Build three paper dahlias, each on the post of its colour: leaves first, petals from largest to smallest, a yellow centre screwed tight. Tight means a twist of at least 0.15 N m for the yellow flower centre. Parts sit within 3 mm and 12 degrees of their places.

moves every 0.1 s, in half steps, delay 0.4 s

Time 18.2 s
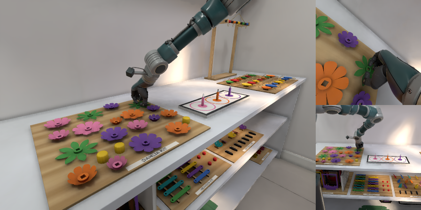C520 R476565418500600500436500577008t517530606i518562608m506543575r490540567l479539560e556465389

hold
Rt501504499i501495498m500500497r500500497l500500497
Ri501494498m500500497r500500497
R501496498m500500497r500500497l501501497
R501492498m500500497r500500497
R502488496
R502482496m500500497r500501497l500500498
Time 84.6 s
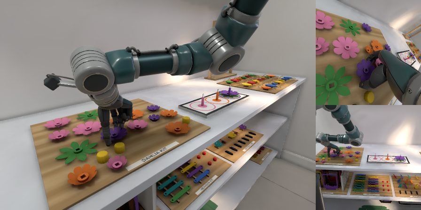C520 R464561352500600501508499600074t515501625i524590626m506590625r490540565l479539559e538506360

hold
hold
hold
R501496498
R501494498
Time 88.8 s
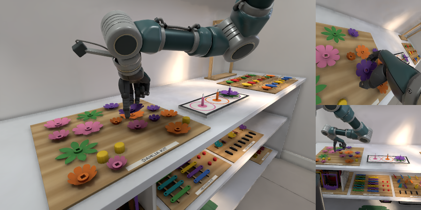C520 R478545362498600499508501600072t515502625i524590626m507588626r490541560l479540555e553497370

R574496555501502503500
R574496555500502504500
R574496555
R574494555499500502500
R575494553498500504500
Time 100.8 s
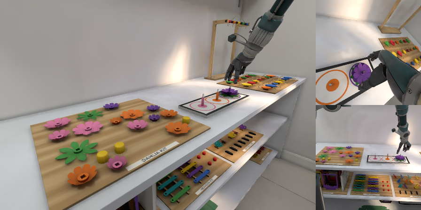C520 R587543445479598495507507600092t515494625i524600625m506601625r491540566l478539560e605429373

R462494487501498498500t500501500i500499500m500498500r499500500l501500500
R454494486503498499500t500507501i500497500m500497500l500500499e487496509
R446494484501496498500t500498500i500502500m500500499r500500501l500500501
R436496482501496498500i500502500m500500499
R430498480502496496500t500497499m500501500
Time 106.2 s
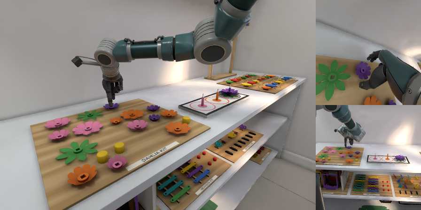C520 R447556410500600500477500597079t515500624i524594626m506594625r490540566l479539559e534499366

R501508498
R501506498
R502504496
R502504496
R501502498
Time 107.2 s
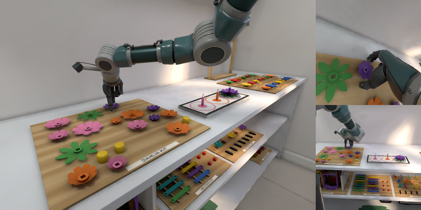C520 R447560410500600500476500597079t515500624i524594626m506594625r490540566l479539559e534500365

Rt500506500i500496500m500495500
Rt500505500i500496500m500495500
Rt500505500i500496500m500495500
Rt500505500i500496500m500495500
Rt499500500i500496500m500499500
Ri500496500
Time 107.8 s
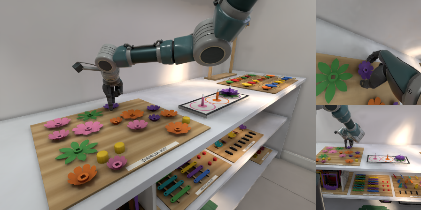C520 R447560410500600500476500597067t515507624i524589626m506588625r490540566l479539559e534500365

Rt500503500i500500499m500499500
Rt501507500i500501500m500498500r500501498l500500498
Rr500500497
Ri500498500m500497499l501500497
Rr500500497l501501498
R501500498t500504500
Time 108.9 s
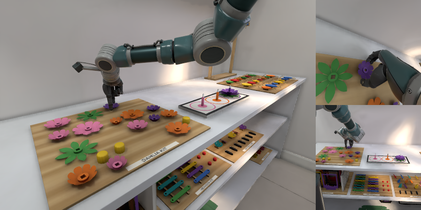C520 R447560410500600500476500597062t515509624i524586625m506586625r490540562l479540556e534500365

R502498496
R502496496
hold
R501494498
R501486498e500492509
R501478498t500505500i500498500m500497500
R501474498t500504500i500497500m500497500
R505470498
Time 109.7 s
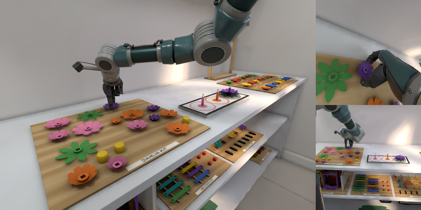C520 R447559410500600500476500597061t515510624i524586625m506585625r491541561l479540555e534500365

R501500498t500503500i500495500m500496500r500499505l500499505
Rt500503500i500495500m500495500
R498508495t500503500i500495500
Rt500503500i500495500m500495500
Rt500503500i500496500m500496500
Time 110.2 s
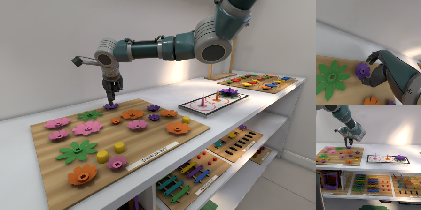C520 R447554410500600500476500597051t515516624i524582625m506581625r491541561l479540555e535499367

Rt500497500i500501500m500502500
Rt500491500i500508500m500509500
Rt500485500i500514500m500515500
Rt500483500i500516500m500516500
hold
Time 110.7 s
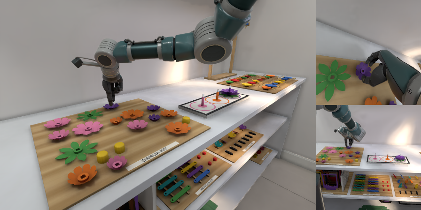C520 R447556410500600500476500597039t515520624i524574625m506574625r491540566l479539560e535499366

Ri500506500m500506500
hold
hold
hold
hold
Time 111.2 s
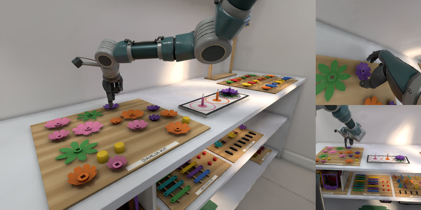C520 R447556410500600500476500597077t515501624i524593625m506593625r491540566l479539560e535499366

R499500497
R500504496500502500500
R500506496500504500500
R501506494500504500500
R499506493500504500500
R500508496
R501508498
R501508498
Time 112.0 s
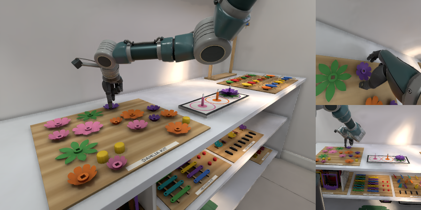C520 R447557410500600500478500598079t515500624i524594625m506594625r491540566l479539560e534500365

R502506496
R502504496
R501502498
hold
R499500497
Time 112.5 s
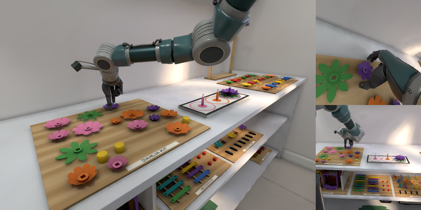C520 R447559409500600500479500598079t515500624i524594625m506594625r491540566l479539560e533500364

hold
hold
Rt500501500i500498500m500499500
Rt500505500i500494500m500495500
hold
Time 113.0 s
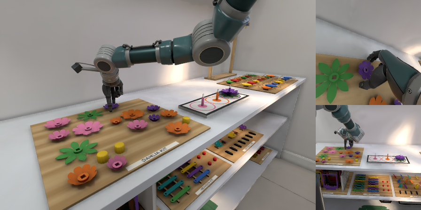C520 R447560409500600500479500598079t515500624i524594625m506594625r491540566l479539560e533501364

Rt500505500i500494500m500495500
Rt500505500i500494500m500495500
Rt500505500i500494500m500495500
Rt500505500i500494500m500495500
Rt499500500i500499500m500499500
Rt500505500i499499500m500499500r499500499l500500499
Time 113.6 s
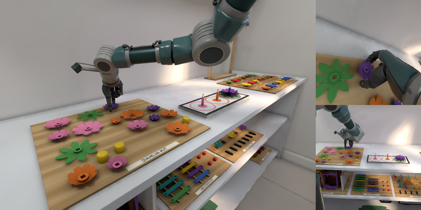C520 R447560409500600500479500598066t515506624i524586625m506587625r491540566l479539560e533501364

Rm500499500r499500497l500500498
Ri500498500m500498500r500500497l501500497
Rm500497500r500500497
Rr500501498l501501498
Rr500501498
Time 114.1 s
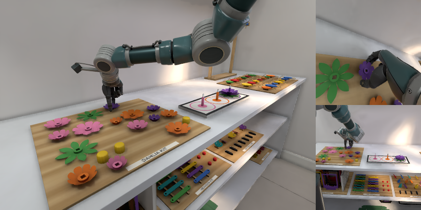C520 R447560409500600500479500598062t515507624i524583625m506585625r490540565l478539559e533501364

Rt500505500l500501499
hold
hold
hold
hold
hold
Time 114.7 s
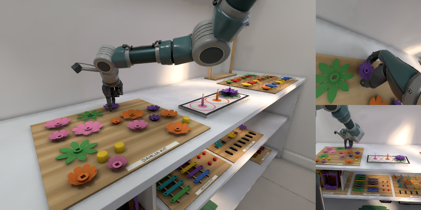C520 R447560409500600500479500598061t515508624i524583625m506585626r490541561l479540556e533501364

R501496498
R501494498
R501492498
R502488496
R502484496
R501482498
R501482498
R501482498
R499484497
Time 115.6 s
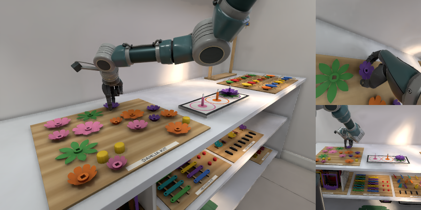C520 R447559409500600500479500598061t515508624i524583625m506585626r490541561l479540556e533500365

R499488497
hold
R502496496
hold
hold
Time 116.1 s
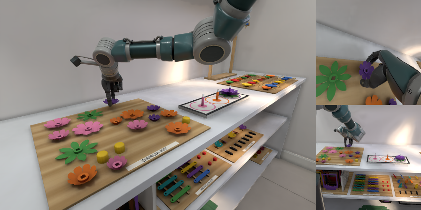C520 R447555409500600500479500598061t515508624i524583625m506585626r490541561l479540556e534499366

R503496499
R504494500
R511488500
R515482500
R523476504
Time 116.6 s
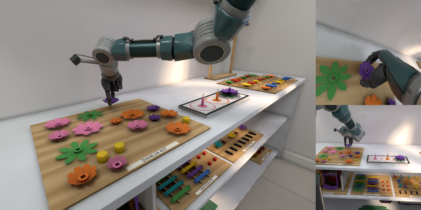C520 R447554409500600500479500598061t515508624i524583625m506585626r490541561l479540556e534499366

R529474504
R534472507
R540470509501498498500e538484522
R548472511
R556476512
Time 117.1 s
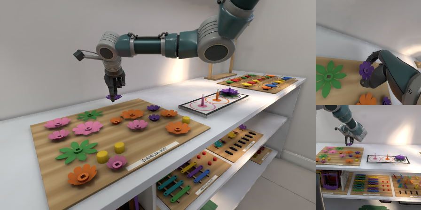C520 R452549410500600500479500598061t515508624i524583625m506585626r490541561l479540556e539499368

R568478515498498499500
R577480519
R584484523500498500500
R587490522501498498500
R589494521499498497500
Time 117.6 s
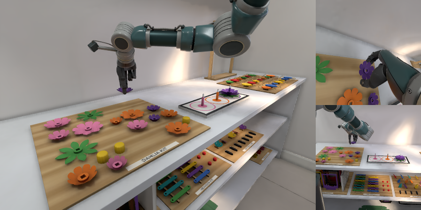C520 R465543414501600500478500597061t515508624i524583625m506585626r490541561l479540556e553495373

R589498522498498499500e583450511
R589498522500498500500t501505500i499498500l500500499
R589498521501498498500
R589498521
R590500523498498499500
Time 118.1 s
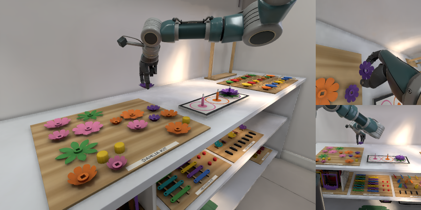C520 R486540419502600500476500597061t515508624i524582625m506585626r490541561l479540556e571488375

R592500524498496499500
R593500522
R591498521501498498500
R589498521501498498500
R589498521
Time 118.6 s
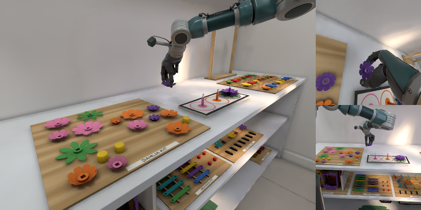C520 R513541427502600499474501596061t516508624i524582625m506585626r490541561l478540555e594465377

R589498521500498500500
R589498521
R592498520499498497500
R594498520499498497500
R591498521
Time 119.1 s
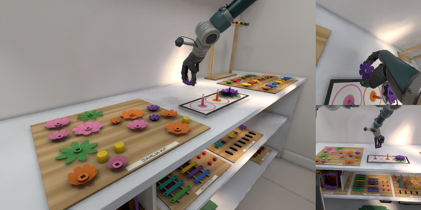C520 R537541433503600500472501596061t516508624i524582625m506585626r490541561l478540555e595434380

R586498519501498498500t499504500m501497499
R582498517
R574500516501498498500
R566500514
R556502512500498500500
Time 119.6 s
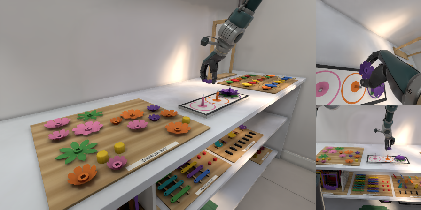C520 R559541438504600499470502595061t516508624i524582625m506585626r490541561l478540555e595424379

R551504510
R542508508
R536508507501500498500t500505500i500497500m500497500
R528506506501498498500t500504500i500497500m499498500
R497498497500500500500t500502500i500498500m499499501r500499505l500499505
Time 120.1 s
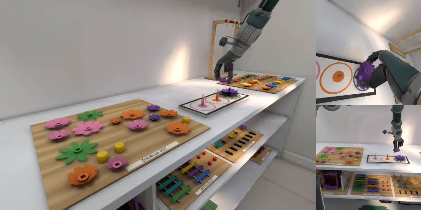C520 R579541443504600500468502595059t515509624i524582625m507584625r490541561l478540555e602426374

Rt500504500i500495500m500496501
Rt500504500m500496500
Rt500504500i500495500m500495500
Rt500504500i500495500m500495500
R498498499t500504500i500495500m500495500
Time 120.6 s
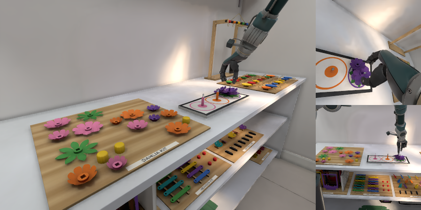C520 R583543444505600499468502595050t515514624i523578625m506581625r490540565l478539558e603428374

Rt500504500i500495500m500495500
Rt500504500i500495500m500495500
Rt500504500i500495500m500495500
Rt499504500i500495500m500495500
Rt499504500i500495500m500495500
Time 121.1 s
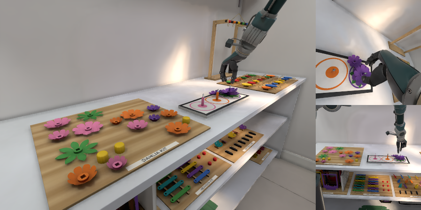C520 R582542444505600500468502595036t515521624i523570625m506573625r490540566l478539560e603428374

Rt500505500i500495500m500495500
Rt500505500i500495500m500495500
Rt500505500i500495500m500495500
Rt500505500i500495500m500495500
Rt500505500i500495500m500495500
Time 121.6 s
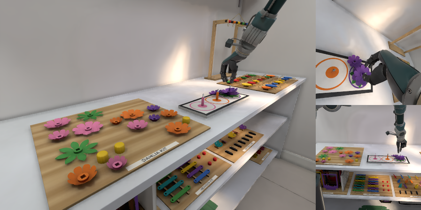C520 R582542444505600500468502595024t515526624i523563625m506566625r490540566l478539560e603428374

Rt500505500i500494500m500495500
Rt500505500i500494500m500495500
Rt500505500m500495500
Rt500505500m500495500
Rt500501501i501504501m500495499
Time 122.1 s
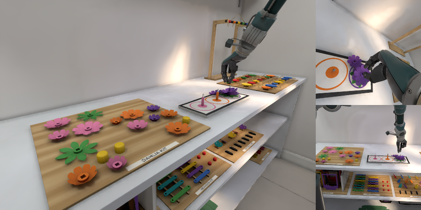C520 R582543444505600500468502595007t515534625i524554626m506557626r490540566l478539560e603428374

Rt499486503i501520504m499490489
Rt499467502i497538502m499486471
Rt500457499i494546499m500492458
Rt501466497i493533497m500501464
Rt501477496i495519496m501506478
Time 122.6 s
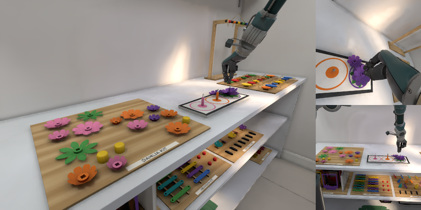C520 R582542444505600500468502595000t515538625i524552626m506550625r490540566l478539560e603428374

Ri496511496
hold
Rt500502500i499502499
Rt500508501i500490501
R496498498500502500500t500509501
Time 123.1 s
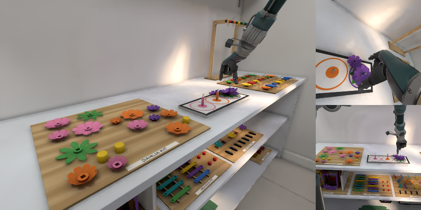C520 R582542444505600500468502595066t515491624i517600626m506543576r490540566l478539560e603428374

R493498501501504498500t500508501i500491501
R490498502500506496500t500506500
R487498505500510496500t500505501i500494501m500500499r500500499l501500499
R482498505501512494500t500502500i500499500m501500500r500500501l501500500
R479500504501514494500r500500501
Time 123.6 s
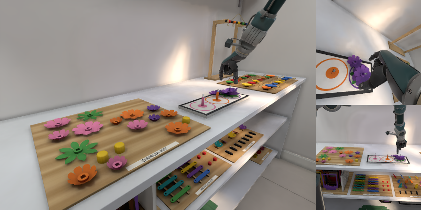C520 R582542444505600500470502595056t515498624i516594625m506543575r490540566l478539560e602427374

R477500503501516492500r500500501
R478500505501518492500m499500500
R479500504500518491500m499500500
R481500503500518491500
R484502502500518491500
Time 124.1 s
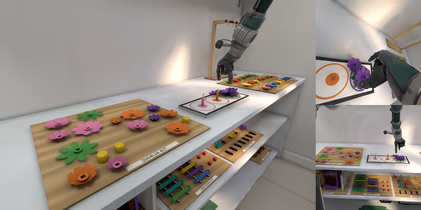C520 R578543446510600499479503598051t516501625i515592625m507543574r490540566l479539560e595425379

R487502501501518492500e459506517
R488504501501518492500
R488508501501516492500e472518514
R491514500500518491500e487528509
R494518499500516491500
